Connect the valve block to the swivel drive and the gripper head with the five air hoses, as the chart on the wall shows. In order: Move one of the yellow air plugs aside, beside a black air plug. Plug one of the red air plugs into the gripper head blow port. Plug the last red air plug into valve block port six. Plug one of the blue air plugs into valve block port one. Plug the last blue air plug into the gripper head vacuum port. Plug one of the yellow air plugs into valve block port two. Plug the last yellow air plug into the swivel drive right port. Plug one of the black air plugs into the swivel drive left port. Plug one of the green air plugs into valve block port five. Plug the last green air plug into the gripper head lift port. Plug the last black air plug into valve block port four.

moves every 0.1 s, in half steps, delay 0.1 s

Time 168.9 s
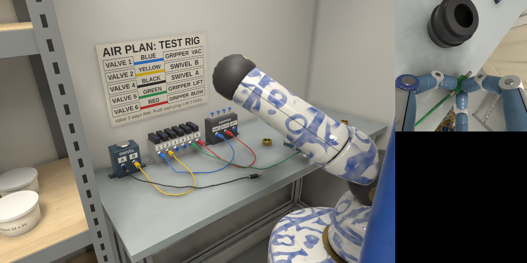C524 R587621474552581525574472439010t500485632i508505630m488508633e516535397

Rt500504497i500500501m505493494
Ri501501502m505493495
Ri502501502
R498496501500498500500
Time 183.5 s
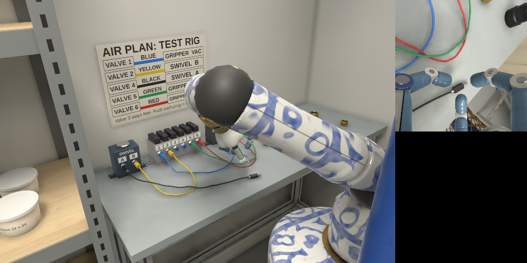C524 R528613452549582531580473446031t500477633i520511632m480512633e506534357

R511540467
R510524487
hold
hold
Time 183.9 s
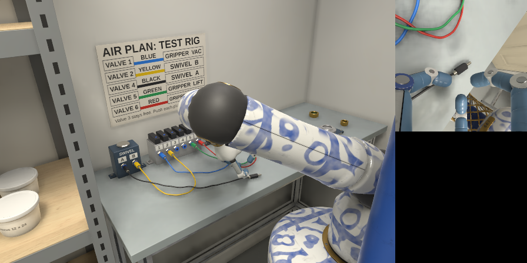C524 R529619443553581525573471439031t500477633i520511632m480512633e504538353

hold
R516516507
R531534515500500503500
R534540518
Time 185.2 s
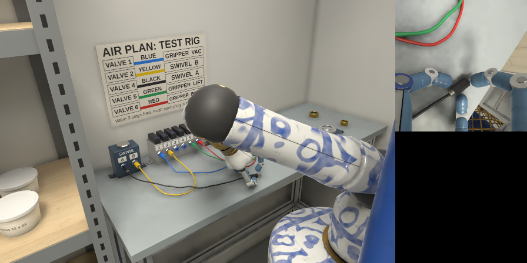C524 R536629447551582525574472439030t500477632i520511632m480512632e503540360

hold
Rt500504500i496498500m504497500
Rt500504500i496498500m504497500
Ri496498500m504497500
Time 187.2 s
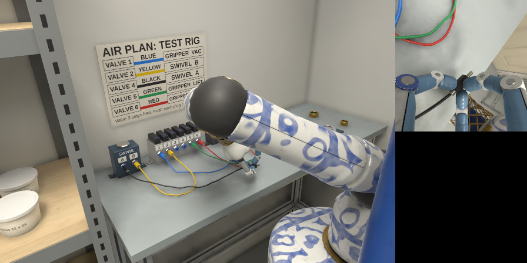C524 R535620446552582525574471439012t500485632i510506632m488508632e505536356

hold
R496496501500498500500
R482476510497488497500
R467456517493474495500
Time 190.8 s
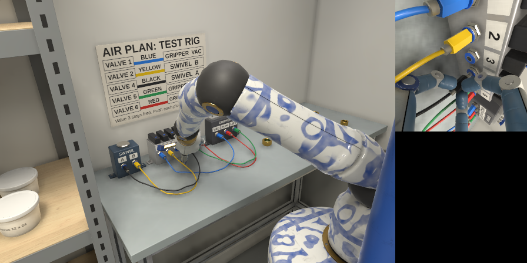C524 R481619480493566575525429566011t500485633i509505630m488508633e508533370

R500498503501498502500t500504498i498499499m506496496
R498498504503496503500t500507496i495498496m509494493
R497498505505494503500t500508495i494496495m511493492
R495500507507494505500t500509494i493496495m512492490
R495500507505496503500t500510493m514490488
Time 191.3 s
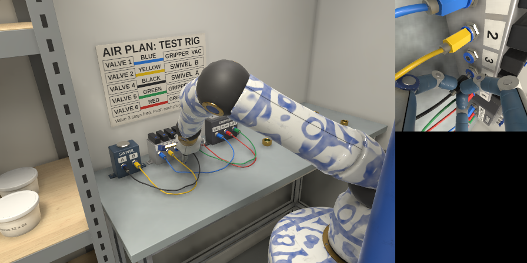C524 R481619480491565576524428565008t500485632i505503628m489508633e507533370

R495500507504498502500t500512492i495497497m516489486
Rt500513491i495497497m517489485
Ri494497497m518488483
Ri495497498m518488484
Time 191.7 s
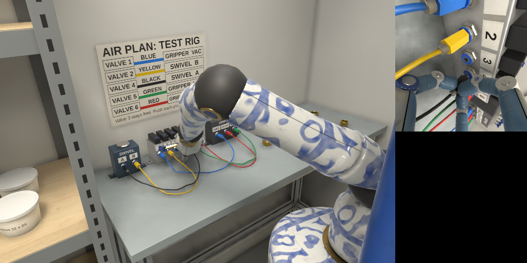C524 R480619481488562577524426563006t500485632i504502626m488508633e506534369

Ri497498500m517488485
Rt500509494i498499500m513491489
Rt500503498i499500500m505497497
Rt500499500i501500500m499500500
Ri501501500m499501500
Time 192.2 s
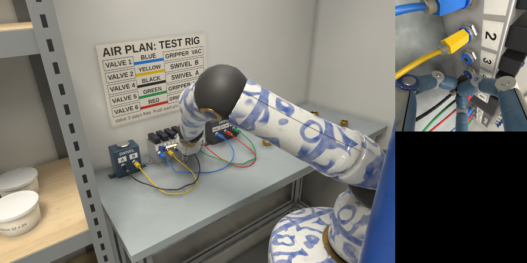C524 R480619481488562577524426563006t500485633i503502626m488508633e506534369

Rt500498500i502501500m498501500
Rt500497500i503502500m498502500
Rt500496500i503502501m497502500
Rt500498500i505503502
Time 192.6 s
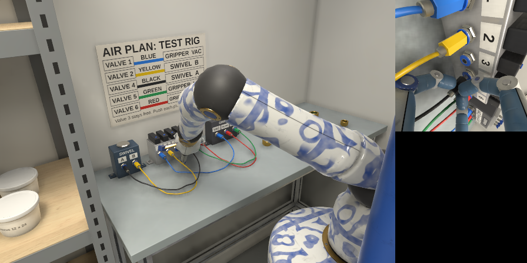C524 R480619482488562577524426563010t500483632i505503626m487509633e506534369

Ri507504504m498500499
Ri507504505m499499499
Ri506503504
R502500499501500502500i504502503
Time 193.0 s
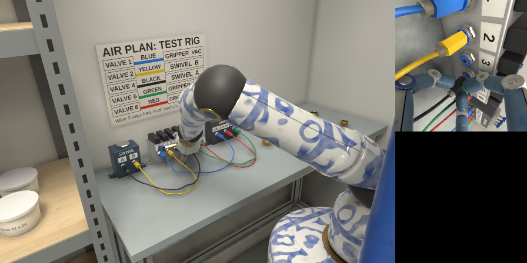C524 R480619482488562577524426563018t500481633i511507629m484510633e506534369

R503502495505498503500
R506504492508496506500
R507504489511496507500i501501501
R508502491512498508500
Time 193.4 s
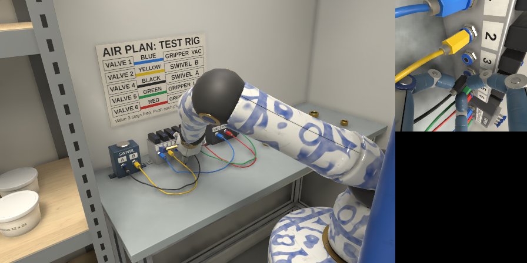C524 R480620481485559579525425561021t500481632i515508632m484510632e505536367

R506502492511498507500
R505500496
hold
R500500500501500502500
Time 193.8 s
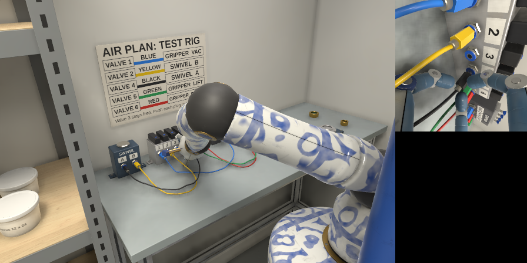C524 R481620479482554582528422557021t500481632i516509633m484510632e503540362

hold
hold
R502500499t500503500i497498500m502498500
Rt500505500i496497500m504497500
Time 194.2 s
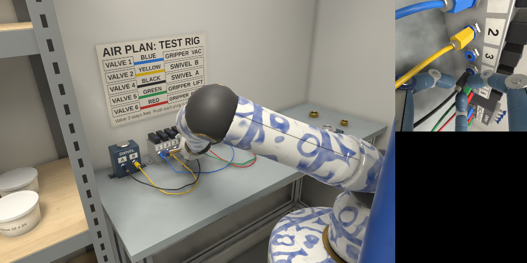C524 R481620479481553583528422556021t500481632i516509633m484510632e502541361

R502500499t500505500i495497500
Rt500504500i495498500m504498500
R500500503t500502500i499500500m502499500
R495500507t500504497i493496495m507496495
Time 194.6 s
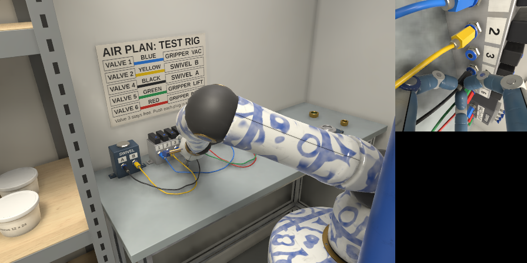C524 R482620479481553583528422556011t500486632i511506633m488507633e502541361

R493500511t500510492i486492488m514492488
R492498515t500513490i483490485m518490485
R490500519t500516488i483490485m521489482
R487500519500500500500t500519486i483490486m524488478
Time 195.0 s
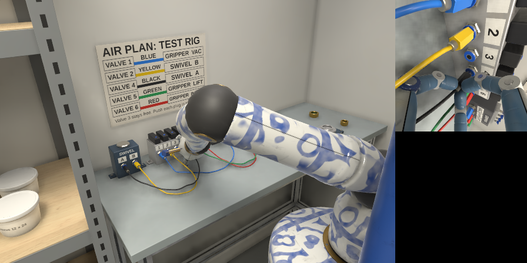C524 R481620480482553583528422556008t500486632i507504629m488506632e502541362

R486500520t500520485i481489484m525487476
Rt500518487i491495495m523486478
R494498505t500517489i494497498m522487481
R499498496t500515490i496498500m520488484
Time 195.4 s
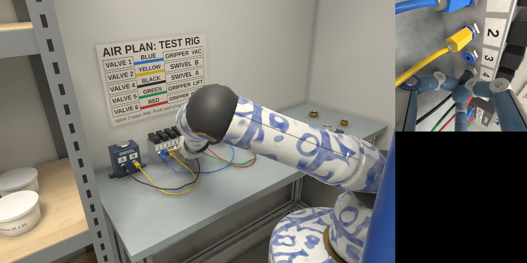C524 R481620481482554583528422556004t500488631i496498621m489506631e502541364

R500498494t500514491i498499501m518489486
R502498496t500511493i500499502m515490489
R502498496t500509495i502501504m512492492
Rt500508495i504502505m510493493
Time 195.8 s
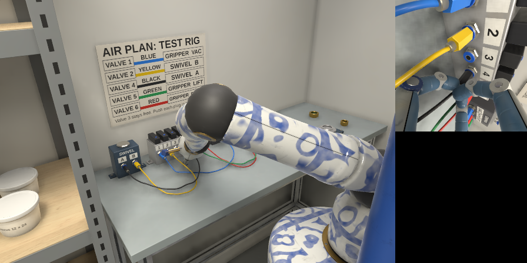C524 R481620480482553583528422556002t500489633i497499623m490507633e502541362

Rt500506496i505503506m507494495
Rt500505497i506503506m506495496
Ri506503506
Rt500504497m505495496
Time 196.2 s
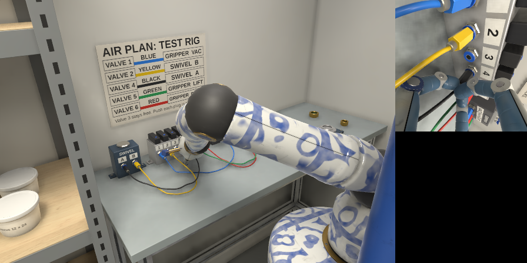C524 R481620480482553583528422556001t500489635i499500625m490508635e502541362

Ri505502506
Rt500502497i507503506m503496497
Rt500496498i513507507m498499498
Rt500490500i519510507m492503498
Rt500489499i519510506m490504498
Ri513508503m491504500
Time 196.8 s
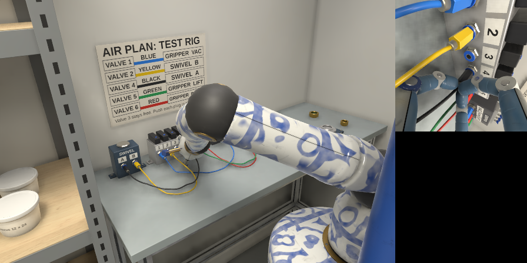C524 R481620479482553583528422556010t500485633i508505630m488508633e503540362

Ri506504501
R500500500m498501500
hold
hold
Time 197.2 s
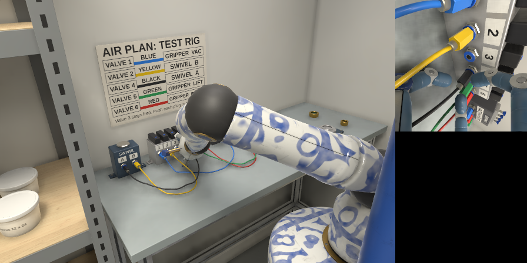C524 R481620480482553583528422556031t500476633i520512633m480512633e502541362

hold
R502498499
R503496497
R506490495497500500500
R510484494492504499500
R520476493483508501500
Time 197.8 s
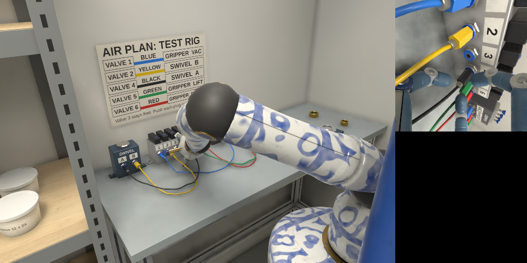C524 R482619479482554582528423557031t500476633i520512633m480512633e503539362

R529466494474510506500
R535456492462510511500
R535448489453510516500
R531436481458508515500
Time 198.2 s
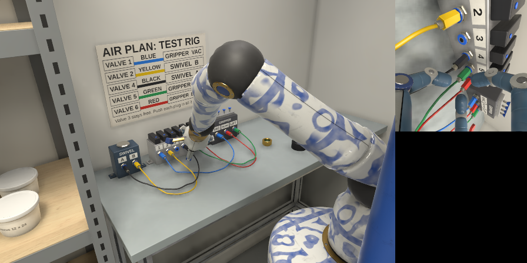C524 R487613477485567573535435567031t500477633i521512633m480512633e516521371

R528426474465506506500
R518442474476504499500e580456516
R507470486
hold
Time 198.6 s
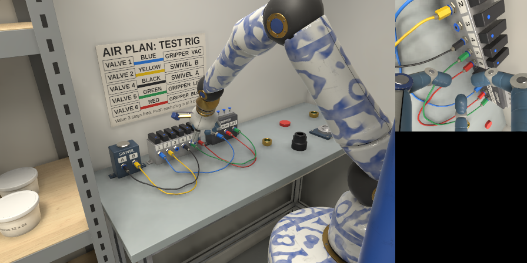C524 R493600472484582555542455579031t500477633i521512633m480512633e539505380

R499500498
hold
R511486488493500504500t500495500i504502500m496503500
R528458465485502510500t500490502i509505502m491505503
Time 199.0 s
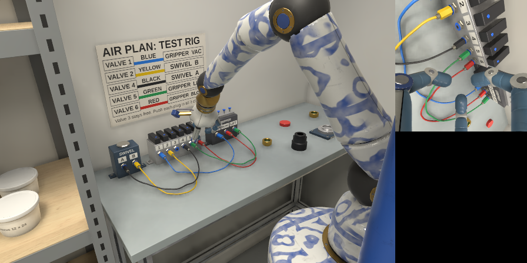C524 R493600472484583554542456579031t500477633i521512633m480512633e541504381

R544440447482502516500t500488506i513507508m486508509
R546442440483500517500t500483513i515508513m487507512
R541452447486498514500t500485511i513507510m487507510
R535464457491500511500t500490507i508505506
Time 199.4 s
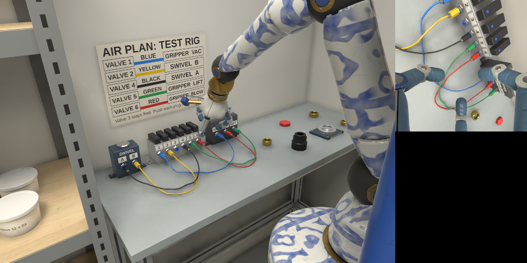C524 R501590462477586545546469583060t500463640i533519641m467519641e557497376

R522476471i503502502
R510490487
hold
hold
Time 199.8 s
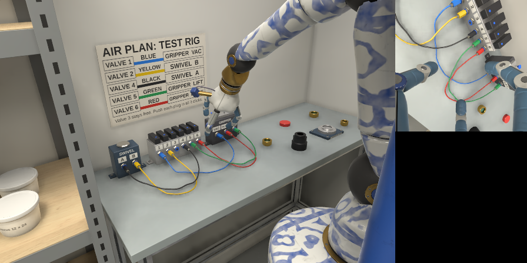C524 R506585456472586542547474584078t500453647i541524647m460523646e567494371

hold
hold
hold
hold
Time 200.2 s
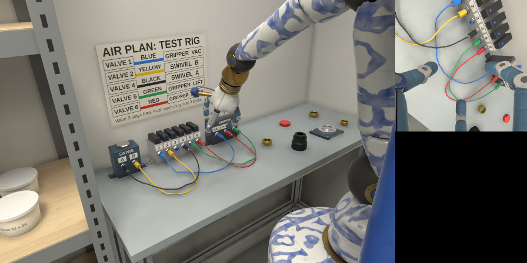C524 R506585456473587542547474584078t500453647i541524647m460523646e566494371

hold
hold
hold
hold
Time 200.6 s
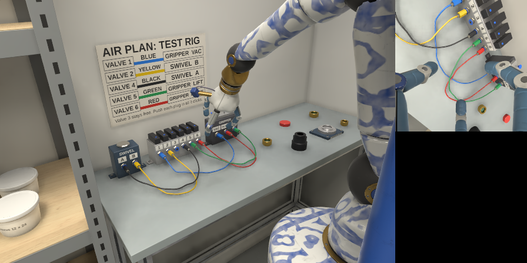C524 R506585456473587542547474584078t500453647i541524647m460523646e566494371

done
